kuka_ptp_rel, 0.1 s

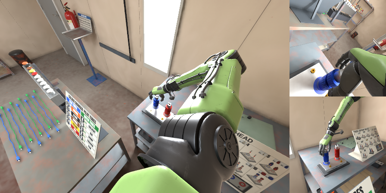R joints -52 88 86 10 69, 353 -532 976, 5 -11 -99, 95 32 2, 61, tips 15 9 124, 24 85 126, 6 85 125, -10 41 66. Torso joints 882. Base. Head -52 50. Camera 97 -61 1633, 39 -51 -77, -79 -61 0

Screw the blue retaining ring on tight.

GRIP(54.4)
SET_thumb({thumb_x -0.1, thumb_y 6.2, thumb_z 0.0})
SET_index({index_x 0.0, index_y -3.9, index_z -0.5})
SET_middle({middle_x 0.0, middle_y -5.1, middle_z 0.0})
